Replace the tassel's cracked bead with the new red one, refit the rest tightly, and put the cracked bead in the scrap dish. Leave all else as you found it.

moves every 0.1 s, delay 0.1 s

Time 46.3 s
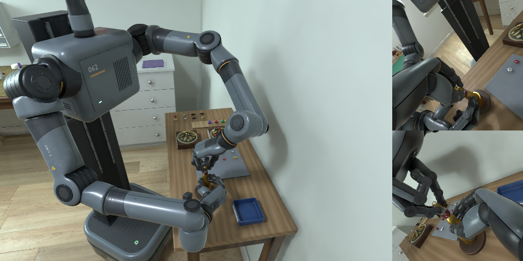C536 R509651385477529593597497525015t517529623i525561624m506562624r486543557e415623357 L510637383499600497600501504004t517464623i524442624m506445625r487458557e514555461

L499499501499450500500
L499499501499450500500
L499499500498454500500
L499499500498472500500
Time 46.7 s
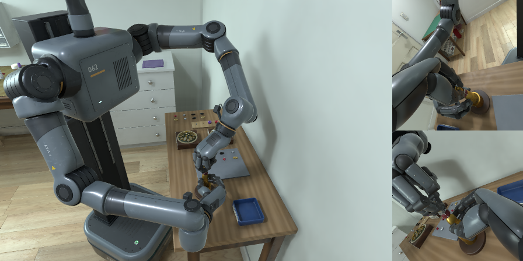C536 R509651385477529593597497525015t517529623i525561624m506562624r486543557e415623357 L512636385501600497571501570004t517464623i525442624m506445624r487458557e518550479

L499499500499490500500
Lt500486495i499507498m500507497r500499500
Lt499489496i500506498m500506498
Lt499492497i500504498m500504498
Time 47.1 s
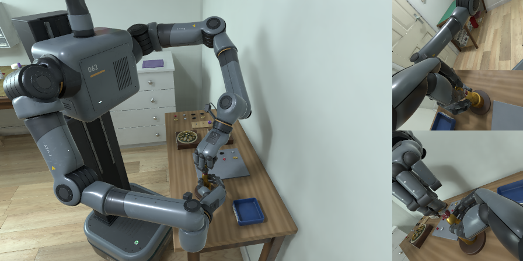C536 R509651385477529593597497525015t517529623i525561624m506562624r486543557e415623357 L511636386501600497564502577005t517464623i525442624m506444625r486457556e518549481

Lt500497499i500502499m500502499r500501500
Lt501500500i500499500m500500499r500501500
Lt501501500i500499500m500499500
Lt500501500i500498500m500498500
Lt500502500i500498500m500498500
Lt500505500i501494500m500493500r500500502
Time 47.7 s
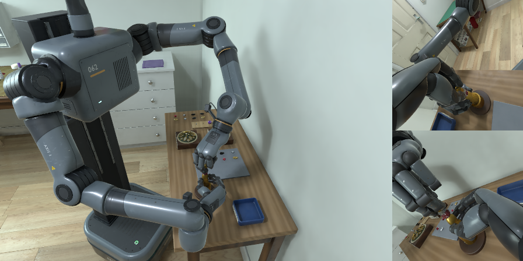C536 R509651385477529593597497525015t517529623i525561624m506562624r486543557e415623357 L511636386501600496565502576010t518467624i525439624m506442625r487458557e518549481

Lt499507499i501494500m500491499r500501505
Lt499505500i500496500m500493500r500501505
Lt499502500r500501505
L500500500500504500500r500501505
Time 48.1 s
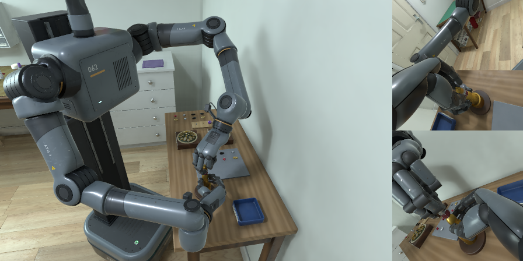C536 R509651385477529593597497525015t517529623i525561624m506562624r486543557e415623357 L511636386501600496565502576023t517473623i525434624m506434625r487459562e518549481

L500500500500521500500r500501505
L501501500500539500500
L501501499500548500500e495513459
Re500501500 L500500498501551500500
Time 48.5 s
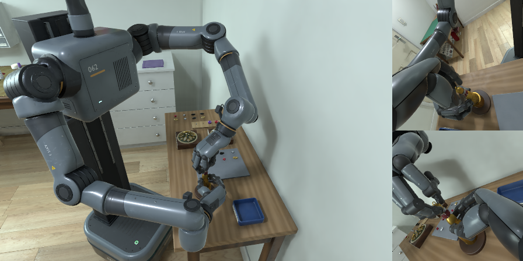C536 R509651385477529593597497525015t517529623i525561624m506561624r486543557e415622357 L511636384499600495593502536022t517472623i525434624m506434625r487460567e517554471

L499499499501550499500
L500500500500550499500
L501499499500550500500
L500500499501550500500
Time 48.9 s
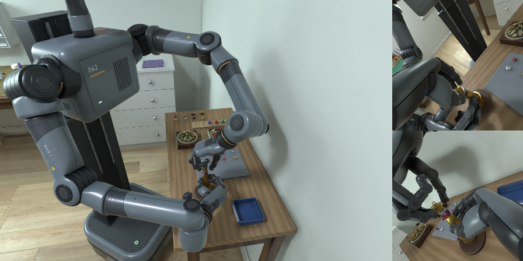C536 R509651385477529593597497525015t517529623i525561624m506561624r486543557e415623357 L509636382496600496592502462022t517472623i525434624m506434625r487460567e510557451

L499500499501550499500e479493464
L499500499501550499500
L500499499501551499500
L500499500500550499500
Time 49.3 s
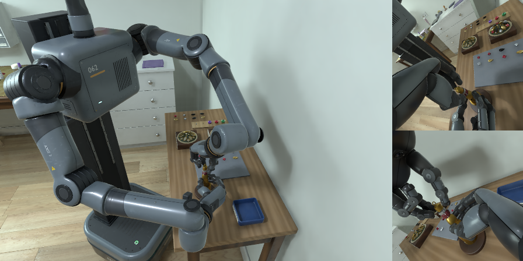C536 R509651385477529593597497525015t517529623i525561624m506562624r486543557e415623357 L506636382495600500541502409022t517472623i525434624m506434625r487460567e502554439

L500500500500550499500
L500500500500550499500
L499499500500550499500
L500499500500550499500
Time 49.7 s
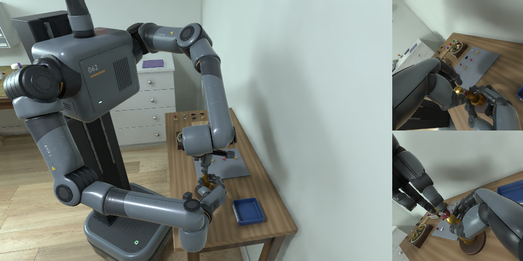C536 R509651385477529593597497525015t517529623i525561624m506561624r486543557e415623357 L504636384497600502466501406022t517472623i525434624m506434625r487460567e499544437

L500499500500549499500e497470506
L499500500500549500500
L499500500500549500500
L499500500500549500500
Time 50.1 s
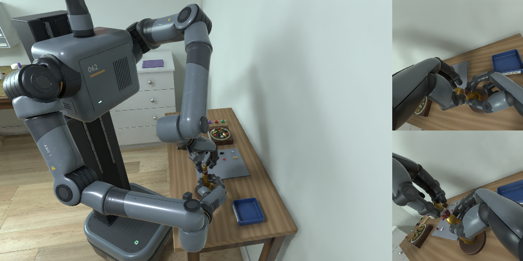C536 R509651385477529593597497525015t517529623i525561624m506562624r486543557e415623357 L504637387500600504410502455022t517472623i525434624m506434625r487460567e499531442

L500499501500549500500
L500499501500549500500
L500500501500549500500e506481527
L500500501500546500500
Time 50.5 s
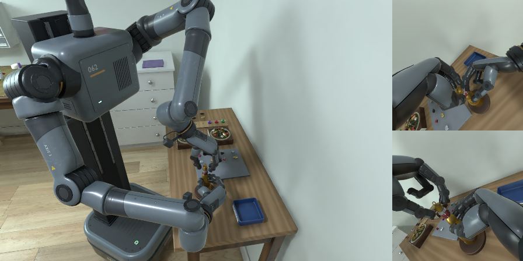C536 R509651385477529593597497525015t517529623i525561624m506561624r486543557e415623357 L506636389503600503404502529022t517472623i525434624m506434625r487460567e502523452

L499500501500528500500
L500499500499509500500
hold
hold
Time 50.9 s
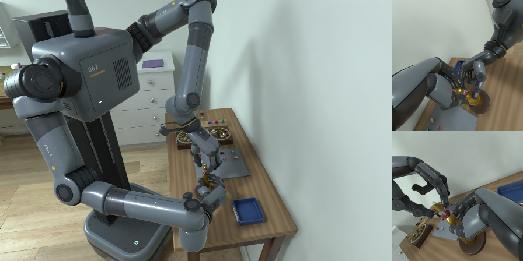C536 R509651385477529593597497525015t517529623i525561624m506561624r486543557e415623357 L507636389504600502415502553022t517472623i525434624m506434625r487460567e503521457

L500500500500497500500t500498500i500501500m500503500
L500500501500496500500t500495500i500504500m500505500
Lm500505500
Lt500496500i500504500m500506500
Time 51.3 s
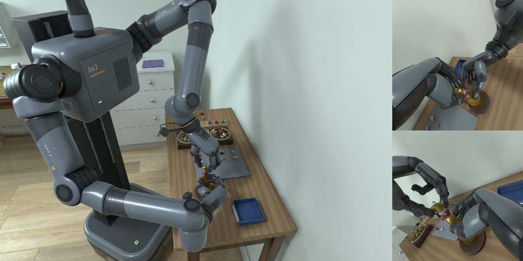C536 R509651385477529593597497525015t517529623i525561624m506561624r486543557e415623357 L507636389504600502413502550015t517469623i525437624m506438625r487460567e503521457

Lt500496500i500504500m500506500
Lt500496500i500504500m500506499
Lt500498500i500504500m500506499
L500500500500496500500t500501500i500504500m500500499
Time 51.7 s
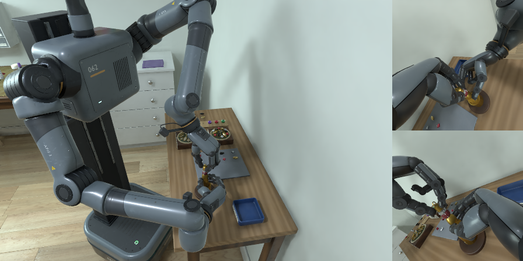C536 R509651385477529593597497525015t517529623i525561624m506561624r486543557e415623357 L507636389504600502413502550008t517467624i525441624m506443625r487460567e503521457

L501500499500479500500t500498499i500499500m500501499
L501500499500460500500t501491497i500502499m500504498r500500499
L500500499500452500500t502484495i500504498m500507497r500500497
L500500499500450500500t502480493i499508497m500509496e491518472
